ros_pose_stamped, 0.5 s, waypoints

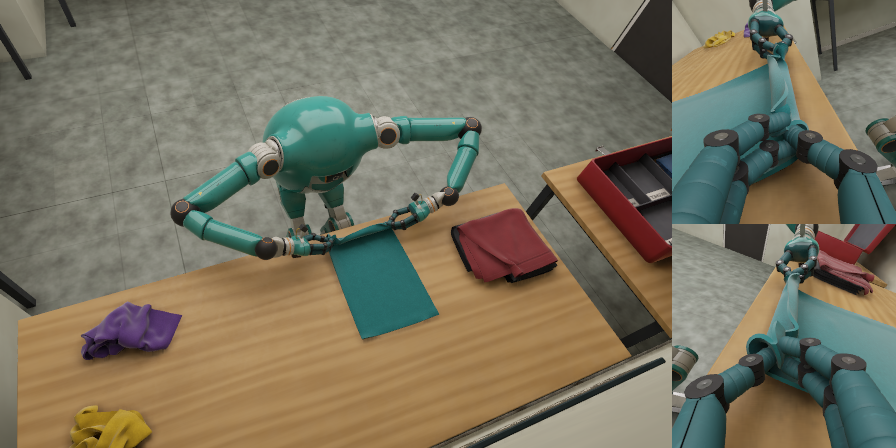R 420 -113 846, 1 94 -34, 93 11 35, 1, tips 0 -15 146, 12 3 145, -12 3 148. L 421 130 844, 0 -94 -34, -93 12 -35, 0, tips 0 8 143, 12 -2 146, -12 7 141. Base. Camera 1103 -476 2130, -48 27 -83, 37 92 8
right_pose: {position: {x: 0.4197, y: -0.1134, z: 0.8457}, orientation: {x: -0.462, y: -0.674, z: -0.480, w: 0.319}}
right_gripper: {position: 0.0007}
right_thumb: {thumb_x: 0.0000, thumb_y: -0.0147, thumb_z: 0.1455}
right_index: {index_x: 0.0115, index_y: 0.0030, index_z: 0.1449}
right_middle: {middle_x: -0.0115, middle_y: 0.0033, middle_z: 0.1482}
left_pose: {position: {x: 0.4212, y: 0.1299, z: 0.8436}, orientation: {x: 0.459, y: -0.676, z: 0.476, w: 0.325}}
left_gripper: {position: 0.0000}
left_thumb: {thumb_x: 0.0000, thumb_y: 0.0078, thumb_z: 0.1434}
left_index: {index_x: 0.0115, index_y: -0.0024, index_z: 0.1455}
left_middle: {middle_x: -0.0115, middle_y: 0.0074, middle_z: 0.1413}
base: {forward: 0.0000, left: 0.0000, turn_left: 0.000}

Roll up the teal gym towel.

right_pose: {position: {x: 0.4214, y: -0.1145, z: 0.8454}, orientation: {x: -0.527, y: -0.628, z: -0.441, w: 0.366}}
right_gripper: {position: 0.0000}
right_thumb: {thumb_x: 0.0000, thumb_y: 0.0152, thumb_z: 0.1286}
right_index: {index_x: 0.0115, index_y: -0.0165, index_z: 0.1347}
right_middle: {middle_x: -0.0115, middle_y: -0.0223, middle_z: 0.1328}
left_pose: {position: {x: 0.4228, y: 0.1311, z: 0.8443}, orientation: {x: 0.525, y: -0.628, z: 0.439, w: 0.371}}
left_thumb: {thumb_x: 0.0000, thumb_y: -0.0154, thumb_z: 0.1284}
left_index: {index_x: 0.0115, index_y: 0.0180, index_z: 0.1337}
left_middle: {middle_x: -0.0115, middle_y: 0.0177, middle_z: 0.1350}
